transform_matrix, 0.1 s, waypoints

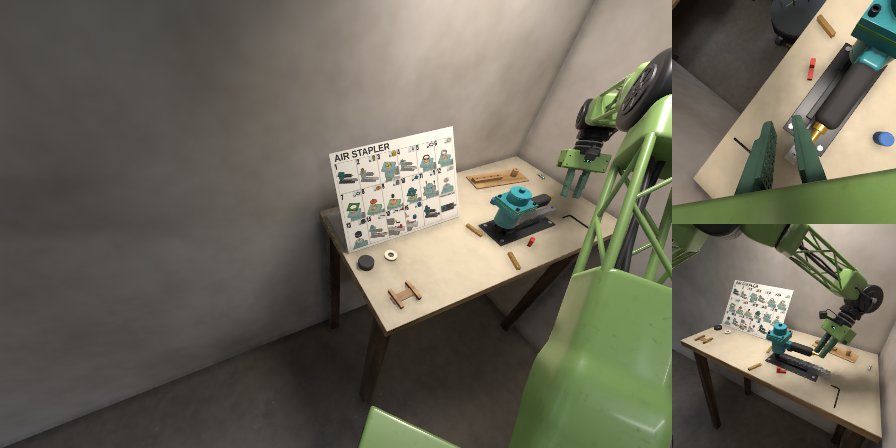R 932 -158 118, -52 -5 -85, -10 99 1, 22. Base. Head 23 45. Camera 15 227 692, 65 28 -71, 40 -92 0
matrix: -0.849 -0.101 -0.519 0.932 -0.090 0.995 -0.047 -0.158 0.521 0.007 -0.853 0.118; gripper: 0.022
base: 0.000 0.000 0.000
head: 0.408 0.784

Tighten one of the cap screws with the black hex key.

matrix: -0.686 -0.477 -0.549 0.959 -0.368 0.879 -0.303 -0.212 0.627 -0.006 -0.779 0.069
